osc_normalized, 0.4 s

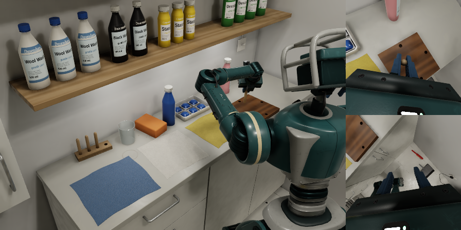R 340 -338 215, 35 0 -94, -1 -100 0, 55. L 593 -29 133, 55 -14 -82, -23 -97 1, 13. Base. Camera -704 632 916, 81 -17 -56, -20 -98 0

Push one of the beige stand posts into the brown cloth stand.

[0.000, 0.000, 0.000, 0.000, 0.000, 0.000, -0.01, 0.186, -0.562, -0.036, 0.000, -0.002, -0.181, 0.99, 0.000, 0.000, 0.000]
